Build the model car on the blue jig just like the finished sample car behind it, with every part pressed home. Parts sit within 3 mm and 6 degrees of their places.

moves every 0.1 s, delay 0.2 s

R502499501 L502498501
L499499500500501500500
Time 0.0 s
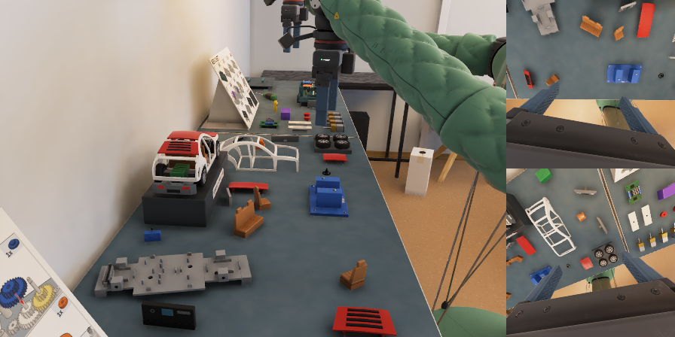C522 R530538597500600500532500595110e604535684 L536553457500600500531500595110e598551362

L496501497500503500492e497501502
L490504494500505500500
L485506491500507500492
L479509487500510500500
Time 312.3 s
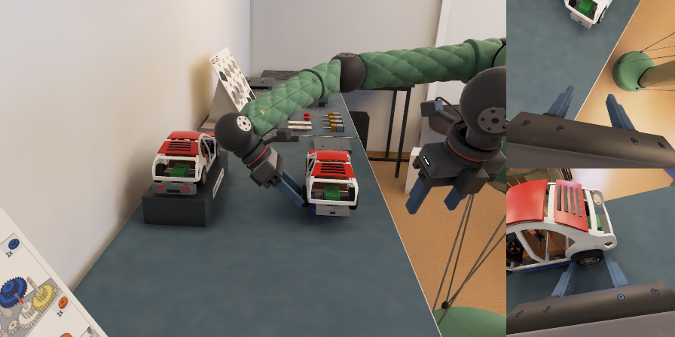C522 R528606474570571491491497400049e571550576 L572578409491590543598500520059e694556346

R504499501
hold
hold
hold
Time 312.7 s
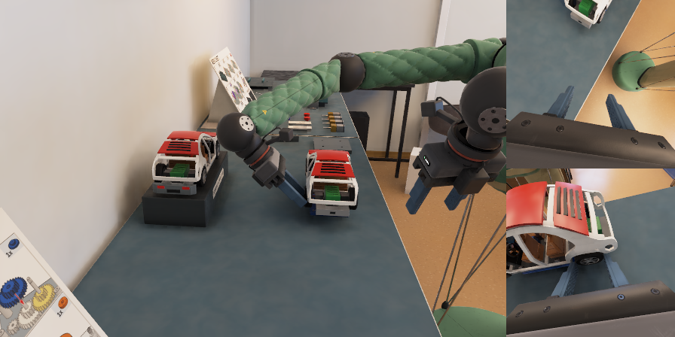C522 R529607474570570491491497400049e571550577 L572578409491590543598500520059e694556346

R502498501500500501514
R502498501500500501506
hold
hold
hold
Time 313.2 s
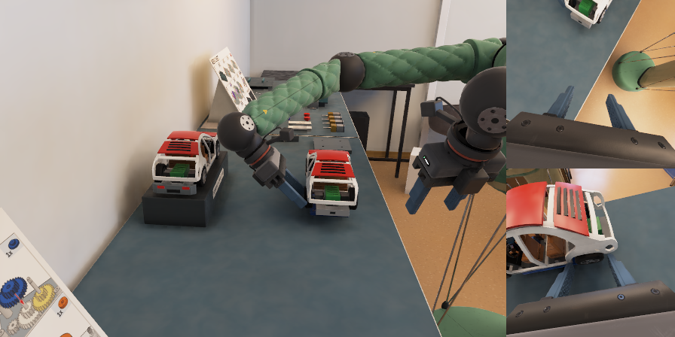C522 R530606474570571491490497401062e571550578 L572578409491590543598500520059e694556346

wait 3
R499498501
R497498501
R496499501
R496500501500500500487
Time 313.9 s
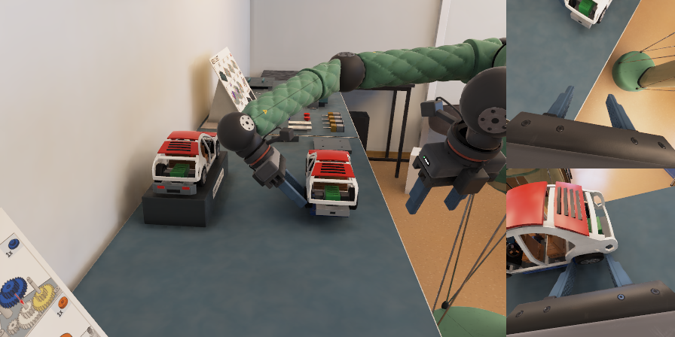C522 R529606474570571491491497400055e571550577 L572578409491590543598500520059e694556346

Re502511485
R500500501
hold
Re502508487
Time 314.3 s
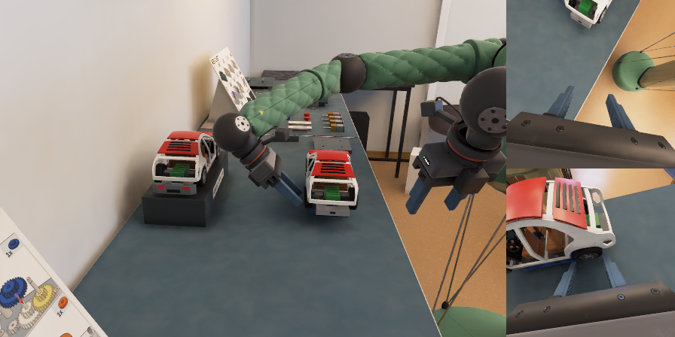C522 R527607474570571491491497400042e571551575 L572578409491590543598500520059e694557346

R502498501500500500488
hold
hold
R503499500
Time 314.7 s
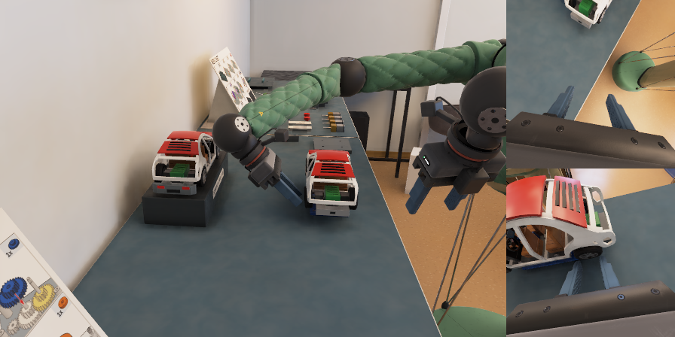C522 R527607474570571491491497400030e571553575 L572578409491590543598500520059e694557346

R504499500
R504498501
R504498501
R504497500
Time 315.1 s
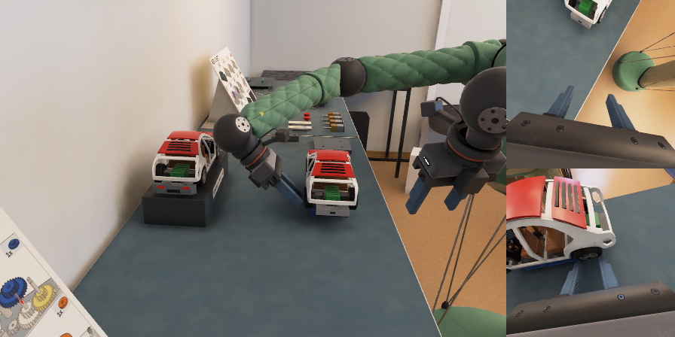C522 R527607474570571491491497400030e571553575 L572578409491590543598500520059e694557346

R504497500
R503497501
R503497501
R503497501
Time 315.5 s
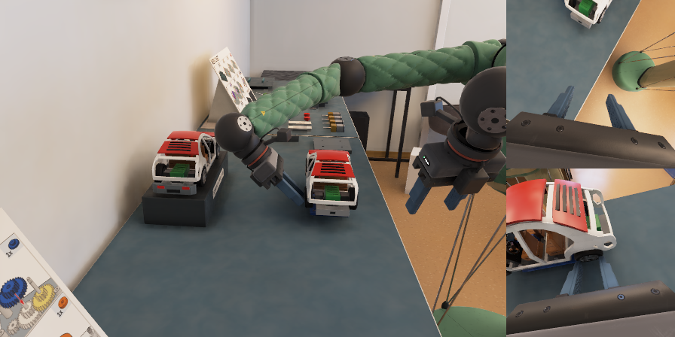C522 R528607474570571491491497400030e571553576 L572578409491590543598500520059e694557346

R503498501
R503499501
R503499500
R504499500
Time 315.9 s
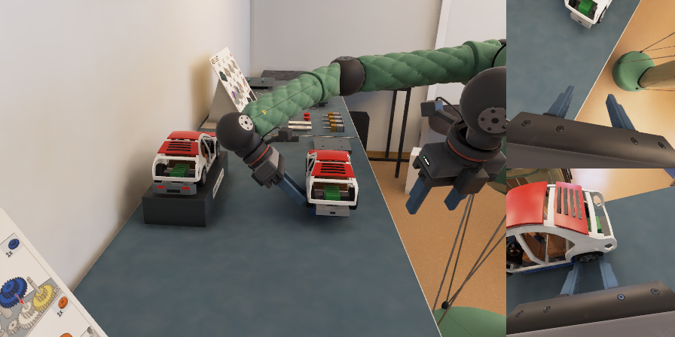C522 R529606474570571491491497400030e571553577 L572578409491590543598500520059e694557346

R505499500
R505499501
R506499500
hold
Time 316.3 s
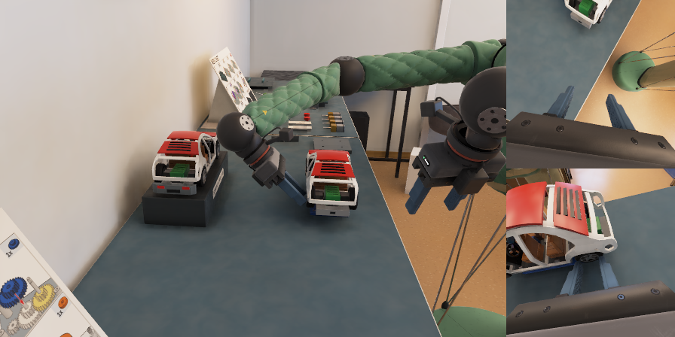C522 R529606474570571491490497401030e571553577 L572578409491590543598500520059e694557346

hold
hold
R502498502
R498496503
R494494505
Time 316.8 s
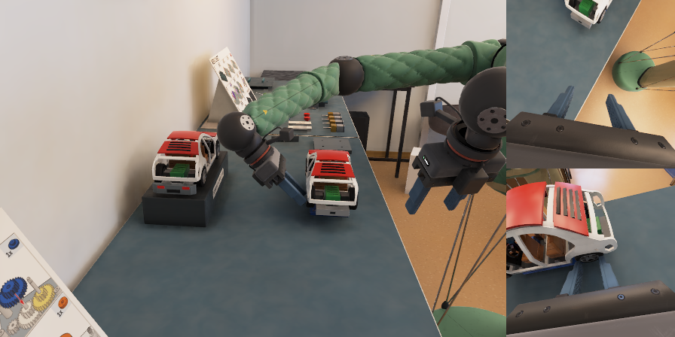C522 R529606474570571491490497401030e571553578 L572578409491590543598500520059e694557346

R493493507499500500500
R495490512498500500500
R498486518497500500500
R500481523495500501500
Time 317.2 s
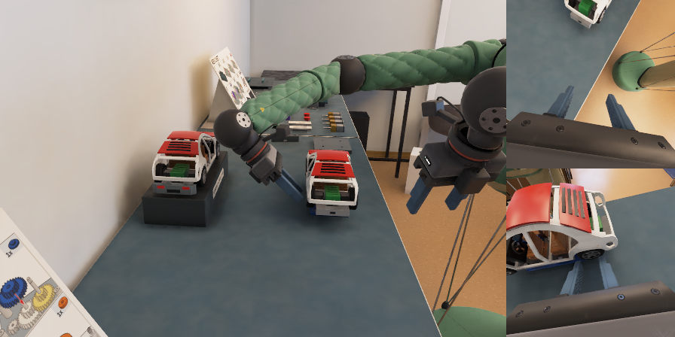C522 R527605476570571491491496401030e571552577 L572578409491590543598500520059e694557346

R502478528494500501504
R502478532494500501500
R502480535495500500505
R503485540497500500500
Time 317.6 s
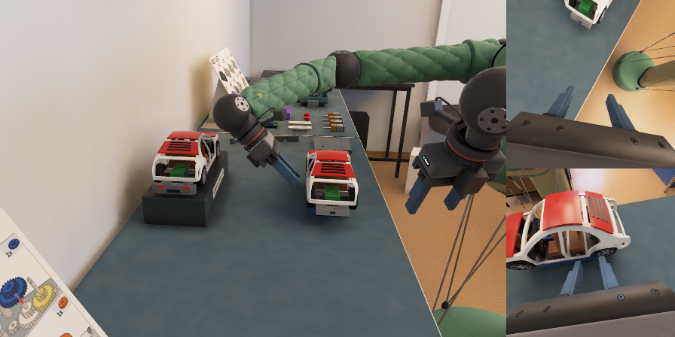C522 R526598485569571486491490401030e570549590 L572578409491590543598500520059e694557346

R504489547499500500504
R505492549
R506493552500500499504
R506494553
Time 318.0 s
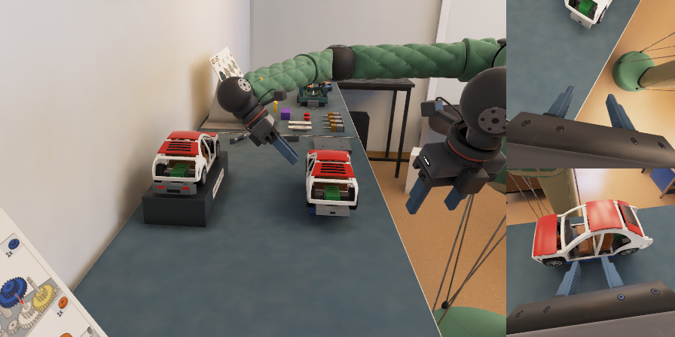C522 R527592502569570483491485402039e570547609 L572578409491590543598500520059e694557346

R505494552500500500505
R505494552
R504495549501500502505
R501497546503501504500
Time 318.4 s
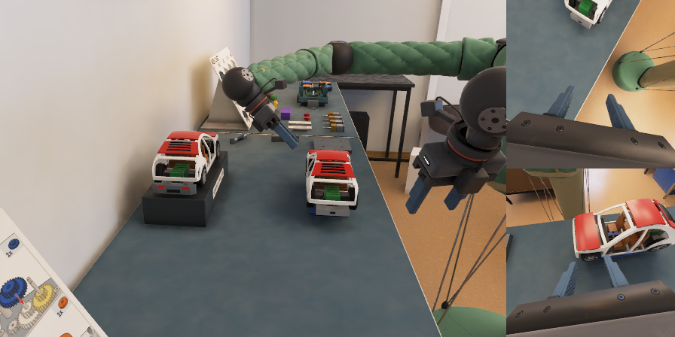C522 R529590525569570482490485402048e574546630 L572578409491590543598500520059e694557346

R497498543505502506506
R493501537507503509500
R490503534508504512506
R488503531509505513500e507481513
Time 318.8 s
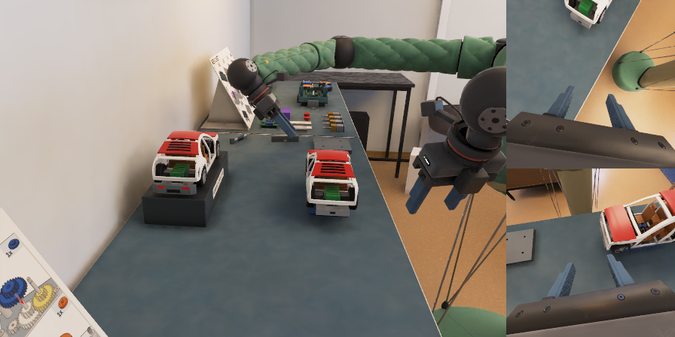C522 R528589545565575484489488401059e580543646 L572578409491590543598500520059e694557346

R487503531510506514506 Le495496499
R487504530510506515500
R487503531509505516506
R487506531509506515500
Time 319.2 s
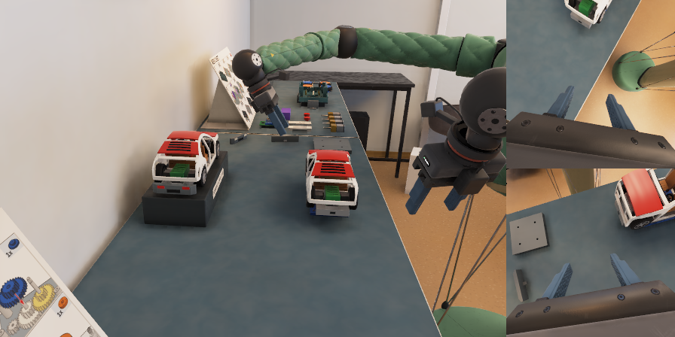C522 R523591558549587490483499401071e584534655 L572578409491590543598500520059e694557346

R486504531508507516507
R486503530508507516500
R487502529507506516506
R486502530508506516500
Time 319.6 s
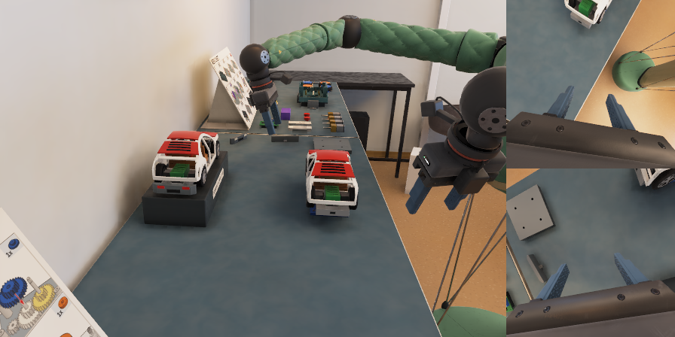C522 R517594571527596499473506404084e590527663 L572578409491590543598500520059e694556346

R486502530507507516506
R486503530506507516500
R487503529505506516506
R486501530505506517500
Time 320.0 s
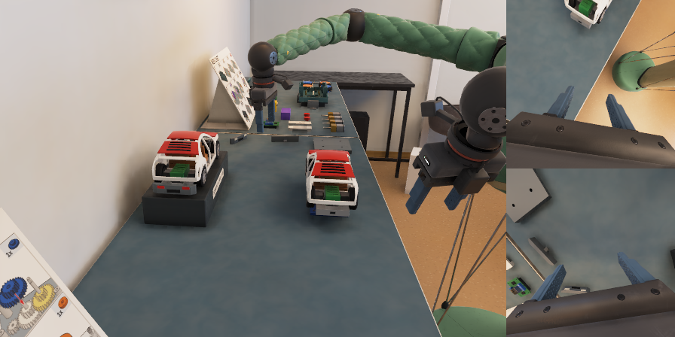C522 R510595584504600508462509408096e595522670 L572578409491590543598500520059e694556346

R486501531505507517505
R488501528505506516500
R488503526504505514500
R489505523503504511500
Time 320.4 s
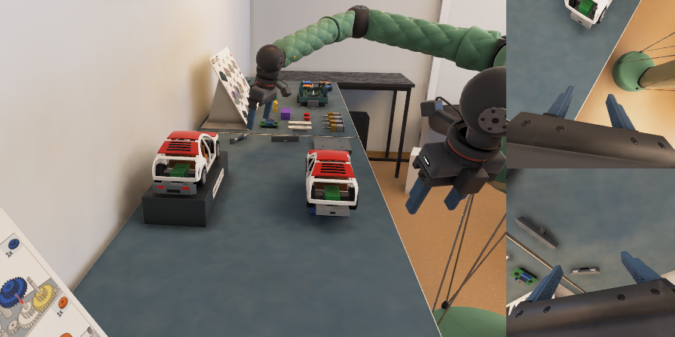C522 R503597597481597516451505413107e601520677 L572578409491590543598500520059e694556346

R490508519502503508503
R490512516501502505500
R490516515501501502500
R489518513
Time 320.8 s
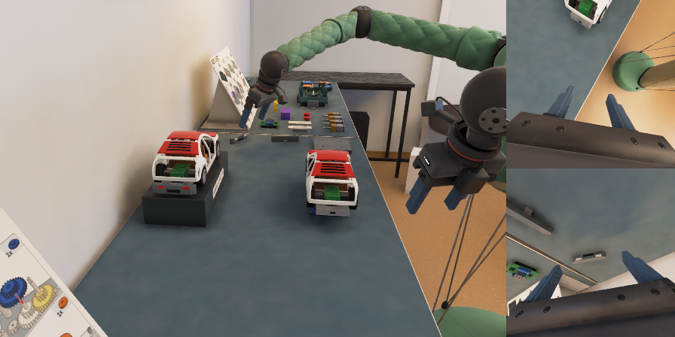C522 R498600606466591522446501416110e604521681 L572578409491590543598500520059e694556346

R490516511
R493512510500500501500
R496509507
R498503504
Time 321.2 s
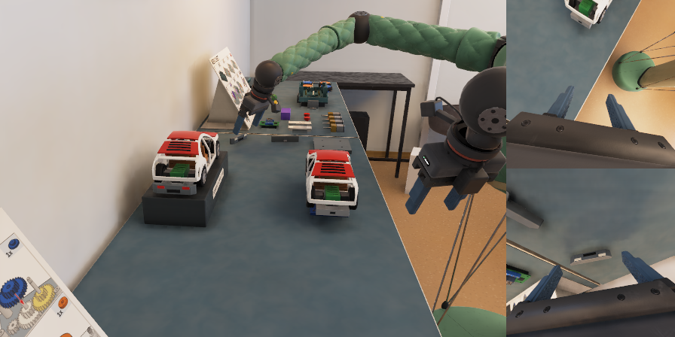C522 R493607612465591524445501417110e603526681 L572578409491590543598500520059e694556346

hold
hold
hold
R500502502500501500500
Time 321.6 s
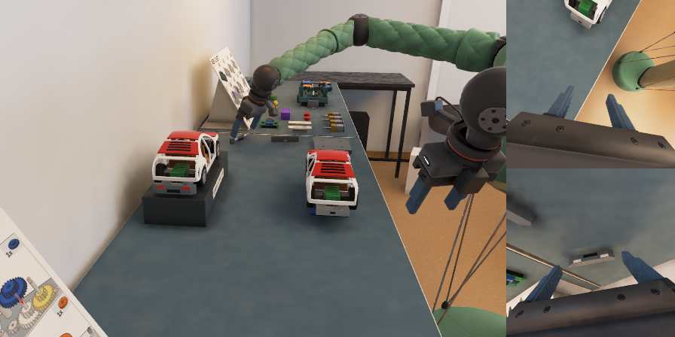C522 R491610614465591523445500417110e603528682 L572578409491590543598500520059e694556346

R498506503
R498508504500501500500
R498509504500501500500
R498508503e494505493
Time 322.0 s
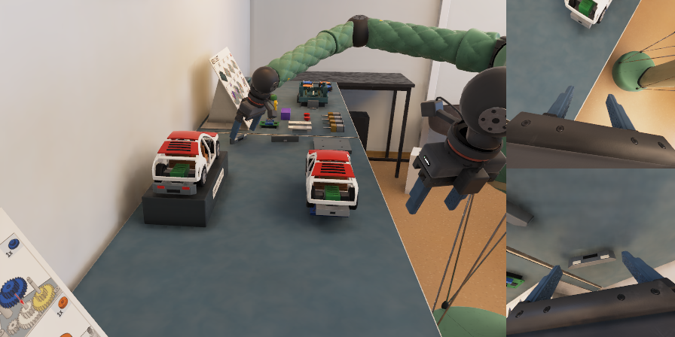C522 R490612614465591524444500417110e603529681 L572578409491590543598500520059e694556346

R498506502500500500496 Le494499499
R498504502
R499503502
hold
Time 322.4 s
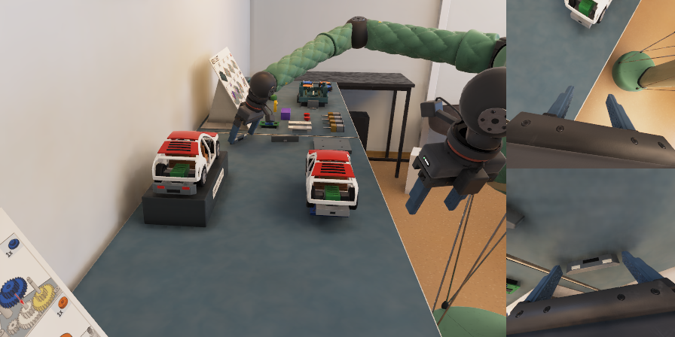C522 R489616616465591524443500418107e602530680 L572577409491590543598500520059e694557346

hold
R501498500
hold
hold
hold
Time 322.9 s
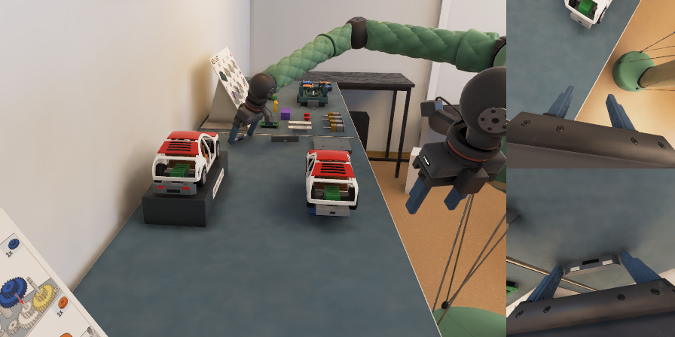C522 R489617616465591524443500418106e601530680 L572578409491590543598500520059e694556346

R501499501500500500495
R501499500500500500460
R501499500500500500460
R501499500500500500490
R501499501500500500490
R502499501500500500490
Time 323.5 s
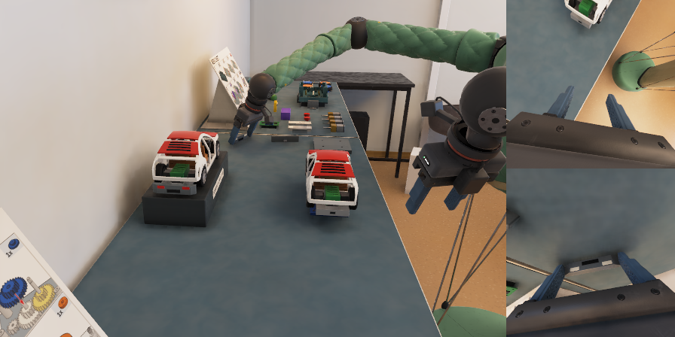C522 R488617616465591524443501418097e601530680 L572578409491590543598500520059e694556346

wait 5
R501494500
R502490500
R503485499
R503483499
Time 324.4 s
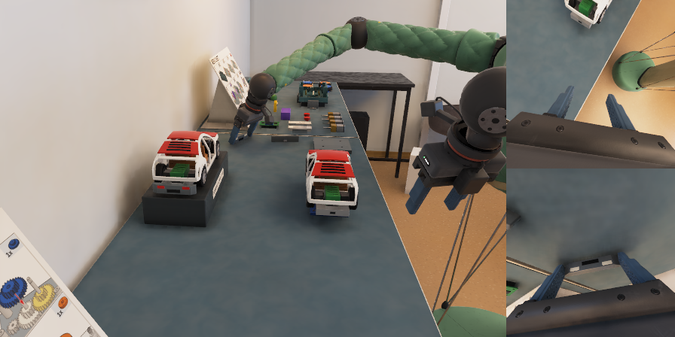C522 R489617616466591524443501418097e601530680 L572578409491590543598500520059e694556346

R503484498500499500500
R504487497500498500500
R507491494500495499500
R510493491499492497500
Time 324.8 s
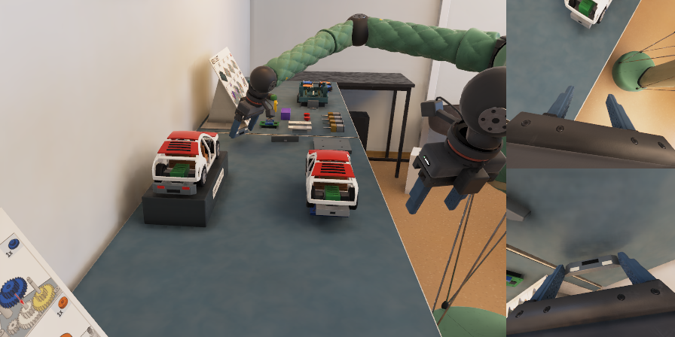C522 R489611615466591524444501417097e602527681 L572578409491590543598500520059e694556346

R513496488499489496500
R516497485500486495500
R517498483500484495500
R518497481500483495500
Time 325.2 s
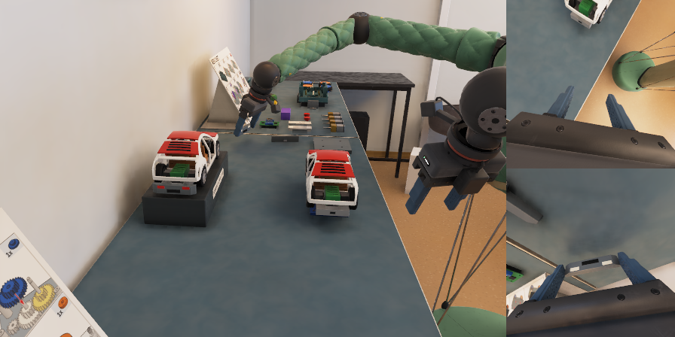C522 R493608611466592520454502411097e604526682 L572578409491590543598500520059e694556346

R518497481499484495500
R519497481499483495500
R518498482499483495500
R519498481499482496500e499500498
